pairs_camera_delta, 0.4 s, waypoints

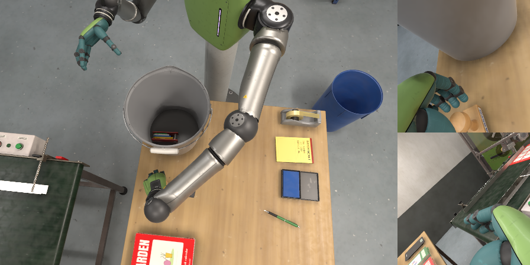R -316 -239 835, 41 91 -8, -90 39 -19, 96, tips 15 -12 123, 21 106 124, 4 106 125, -13 107 122, -28 104 102. L -124 202 952, 6 41 91, 32 85 -41, 61, tips 15 -9 125, 21 -85 126, 4 -85 125, -13 -85 122, -28 -87 110. Camera 1027, 0 -32 -95

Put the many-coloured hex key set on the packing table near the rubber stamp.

R: position x=+0 y=+0 z=+0 | L: position x=-7 y=-23 z=-80 rotation rx=-0.1 ry=-0.9 rz=-2.3 grip=-1 thumb thumb_x=+0 thumb_y=-1 thumb_z=+0 index index_x=+0 index_y=+1 index_z=+0 middle middle_x=+0 middle_y=+0 middle_z=+0 ring ring_x=+0 ring_y=+0 ring_z=+0 little little_x=+0 little_y=+0 little_z=+0
